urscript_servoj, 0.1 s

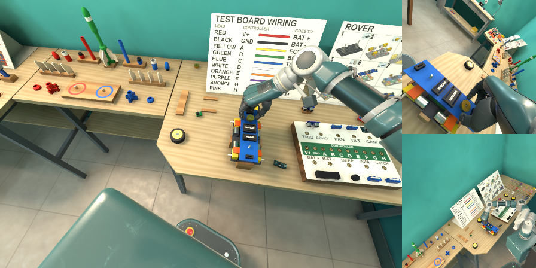R joints 79 23 -85 79 114 -72 -68, 512 57 876, 0 0 -100, -46 89 0, 19, tips 15 23 125, 15 71 125, 6 43 73, -10 40 65, -21 40 58. Torso joints 644. Base. Head 28 58. Camera 115 31 1350, 46 25 -85, 48 -88 0
servoj([1.3734, 0.4061, -1.4809, 1.3856, 1.9814, -1.2635, -1.1785])
rq_move(204)
set_thumb([0.015, 0.023, 0.125])
set_index([0.015, 0.071, 0.125])
set_middle([0.006, 0.043, 0.073])
set_ring([-0.010, 0.040, 0.065])
set_little([-0.021, 0.040, 0.058])
set_torso([0.644])
set_base([0.000, 0.000, 0.0000])
set_head([0.4955, 1.0169])

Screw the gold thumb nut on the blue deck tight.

servoj([1.3743, 0.4058, -1.4823, 1.3865, 1.9791, -1.2616, -1.1744])
rq_move(207)
set_thumb([0.015, 0.024, 0.124])
set_index([0.015, 0.070, 0.125])
set_little([-0.022, 0.039, 0.060])
set_base([0.000, 0.000, -0.0003])
